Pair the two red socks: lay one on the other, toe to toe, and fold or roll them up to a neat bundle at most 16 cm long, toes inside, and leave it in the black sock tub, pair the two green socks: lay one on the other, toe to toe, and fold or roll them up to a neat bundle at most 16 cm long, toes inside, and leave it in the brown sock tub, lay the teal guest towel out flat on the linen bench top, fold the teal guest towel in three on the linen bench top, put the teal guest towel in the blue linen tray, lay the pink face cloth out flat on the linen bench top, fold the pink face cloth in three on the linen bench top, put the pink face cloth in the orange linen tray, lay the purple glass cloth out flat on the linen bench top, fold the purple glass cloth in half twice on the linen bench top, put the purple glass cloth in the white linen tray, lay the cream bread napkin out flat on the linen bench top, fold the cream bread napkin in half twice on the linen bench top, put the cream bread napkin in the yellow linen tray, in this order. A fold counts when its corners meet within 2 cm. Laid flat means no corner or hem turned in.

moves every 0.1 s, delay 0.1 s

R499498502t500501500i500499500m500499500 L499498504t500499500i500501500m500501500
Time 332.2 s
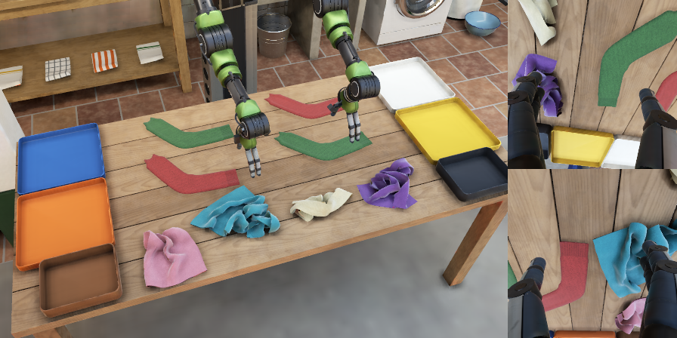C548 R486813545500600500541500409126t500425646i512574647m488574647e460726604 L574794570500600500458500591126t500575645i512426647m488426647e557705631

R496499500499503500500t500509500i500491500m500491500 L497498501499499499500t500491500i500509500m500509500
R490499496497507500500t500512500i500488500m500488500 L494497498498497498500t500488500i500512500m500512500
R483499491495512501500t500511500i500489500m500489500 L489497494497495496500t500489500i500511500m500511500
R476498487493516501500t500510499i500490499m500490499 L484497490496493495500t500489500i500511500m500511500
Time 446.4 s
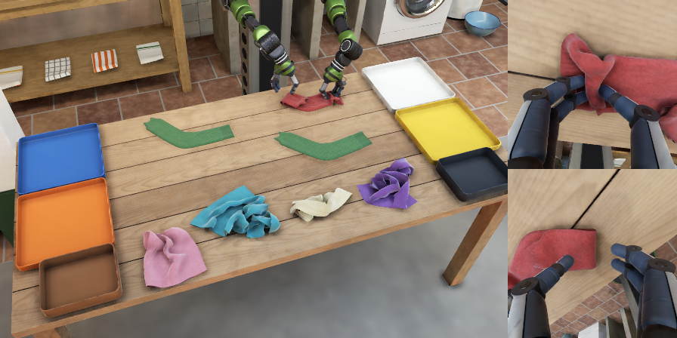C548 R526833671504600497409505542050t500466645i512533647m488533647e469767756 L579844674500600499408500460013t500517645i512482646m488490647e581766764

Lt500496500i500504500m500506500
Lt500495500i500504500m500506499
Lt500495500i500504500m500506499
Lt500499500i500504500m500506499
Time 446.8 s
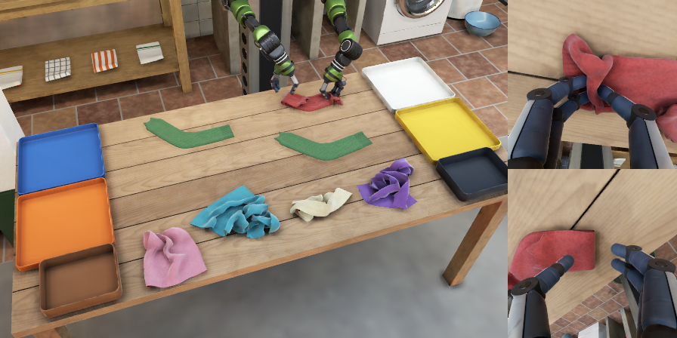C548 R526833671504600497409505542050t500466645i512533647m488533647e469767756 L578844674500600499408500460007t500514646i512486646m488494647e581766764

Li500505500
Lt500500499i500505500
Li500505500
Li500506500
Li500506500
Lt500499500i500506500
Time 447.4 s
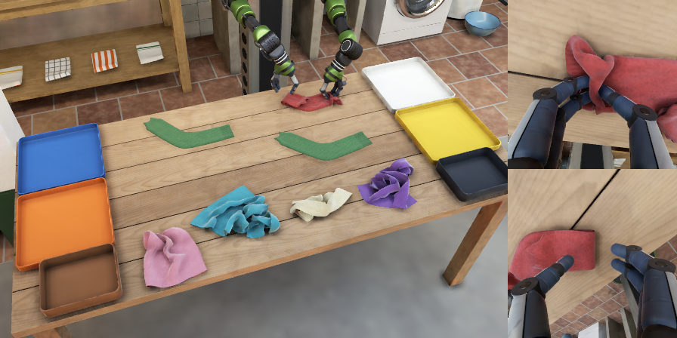C548 R526833671504600497409505542050t500466645i512533647m488533647e469767756 L579844674500600499408500460005t500516646i512490647m488496648e581766764

Li500504499
Lt500495498i500504498m500505498
Lt500491497i500506497m500508497
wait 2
R497497502 L499498501501500498500
R493496503 L498493501502500496500
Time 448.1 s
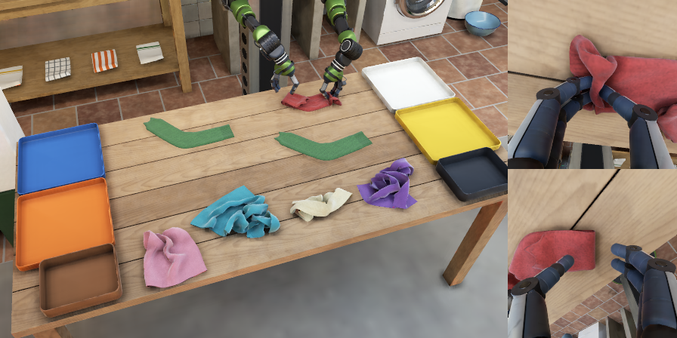C548 R526833671504600497409505542050t500466645i512533647m488533647e469767756 L579844674500600499408500460003t500516646i512493647m488497648e581766764

R490494505 L496487500504500492500
R488494506 L493481498505500488500
R488495506 L490480497506500485500
R488496506 L488480496507500483500
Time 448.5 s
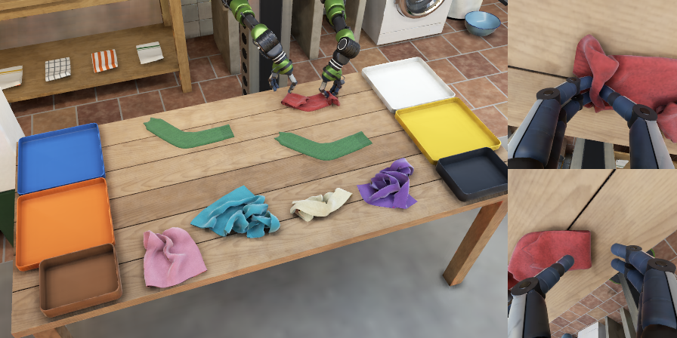C548 R524831672504600497409505541050t500466645i512533647m488533647e469766758 L578841674507600503408508460003t500516646i512493647m488497648e580766764

R490496504 L485484496508500482500
R491497504 L483488495508500481500
R491497504 L480494494508500481500
R490497505 L477498493507499482500m500508496
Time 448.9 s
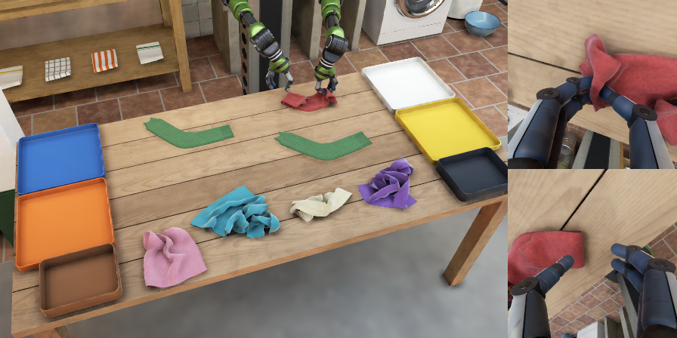C548 R520830673504600497409505542050t500466645i512533647m488533647e468766761 L574836673526596512412528462003t500515646i512493647m488497648e577764759

R490496505 L476501493507499483500
R489496505 L476504494506500485500
R488496506 L481508495504500489500
R488496506 L486512497
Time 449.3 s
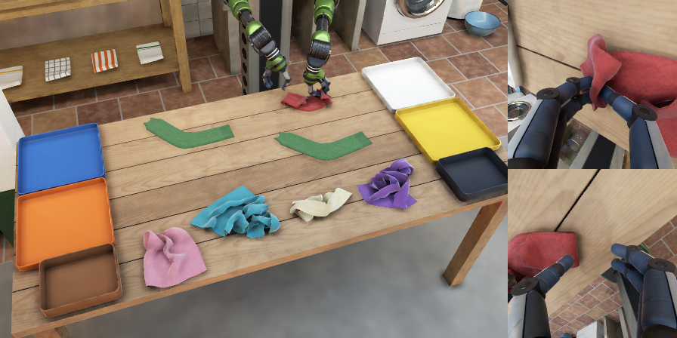C548 R517829674504600497409505542050t500466645i512533647m488533647e468765763 L567836671544588520420548465003t500515646i512493647m488497648e571761749

R490496505 L492513499
R493497504 L496511500
R496498503 L499507501
hold
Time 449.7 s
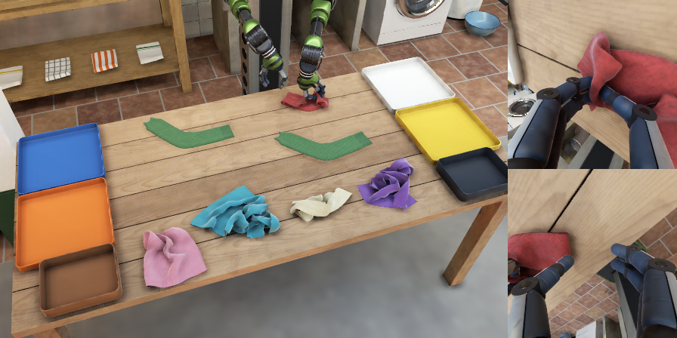C548 R513828675504600497409505541050t500466645i512533647m488533647e469764766 L564839670549585522422553466003t500515646i512493647m488497648e569759745

L500501501
hold
L500500501
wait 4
R501499501
hold
hold
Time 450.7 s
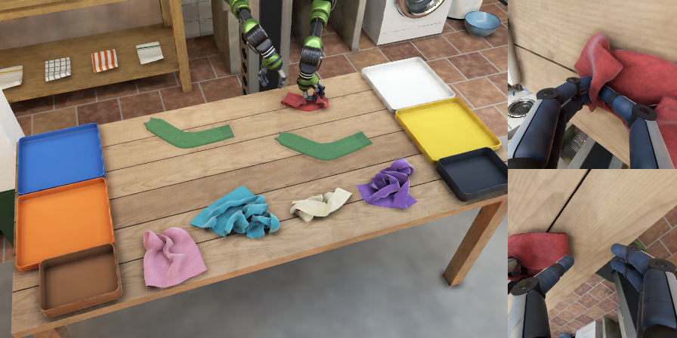C548 R513828676504600498409505542050t500466645i512533647m488533647e469764766 L564840669548585521422553466003t500515646i512493647m488497648e568758744

hold
L500499501499500504500t500494498i500504498m500506497
L500499501497500507500t500498499i500498499m500497498
L501499501496500510500t500503500i500491500m500488499
L501498501495500510500t500505500i500489500m500486499
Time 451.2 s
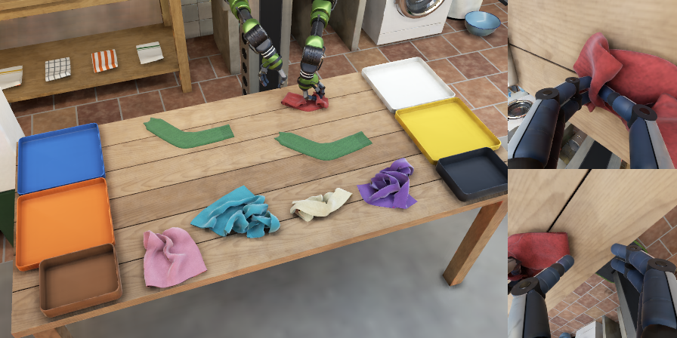C548 R513828676504600498409505542050t500466645i512533647m488533647e469764766 L563840669545587520420549465005t500515645i512492647m488495647e569759745

L501498501496500508500t500505500i500489500m500486499
Li500494500m500493500
Lt500501500i500498500
hold
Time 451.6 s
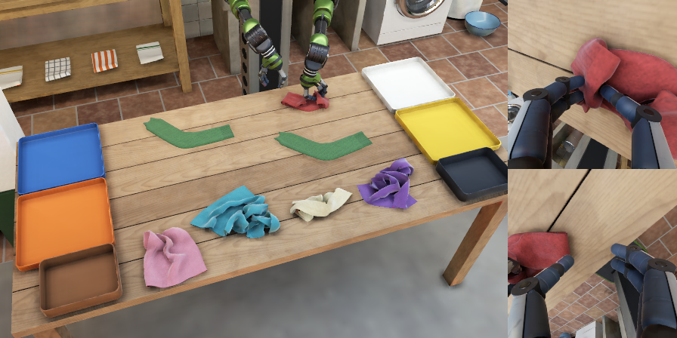C548 R513828676504600497409505542050t500466645i512533647m488533647e469764766 L563840669537591516416541463022t500520645i512481646m488481646e571761749

hold
L499500500499500504500t500504500i500496500m500497500
L498500500497500508500
L496501499495500513500t500503500m500497500
L494501499493500516500
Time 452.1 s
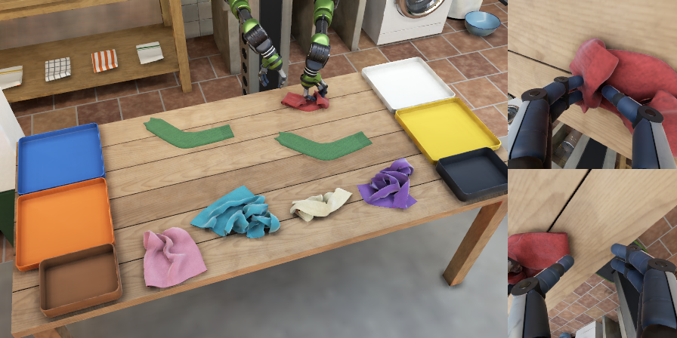C548 R513828676504600498409505542050t500466645i512533647m488533647e469764766 L563840669534593515415537463027t500523646i512479647m488479647e572761750

L493501498492500519500
L491500497491500520500
L490499497491500521500
L490497496491500521500
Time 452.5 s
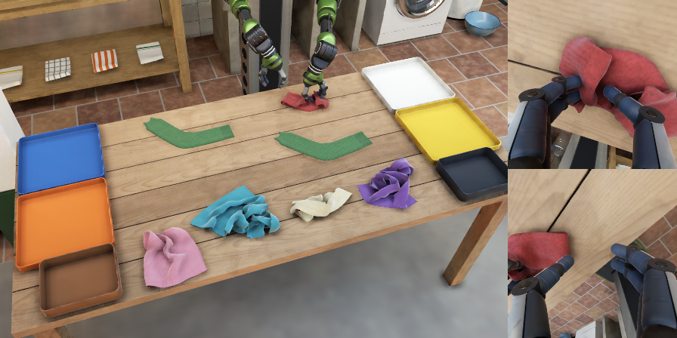C548 R513828676504600498409505542050t500466645i512533647m488533647e469764766 L560841668516598507410517461029t500524646i512477647m488478647e575763755

L494490498491500519500
L499481499492500517500i500501500
L506473502494500513500
L513469505496500509500
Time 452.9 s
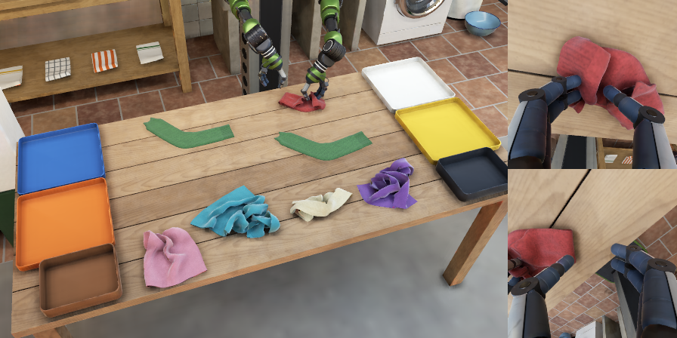C548 R513828676504600498409505542050t500466645i512533647m488533647e469764766 L557838667494600497408494460029t500524646i512477647m488477647e578765759

L522470507498500506500
L528474509499500504500
L534478510
L537483510499500502500
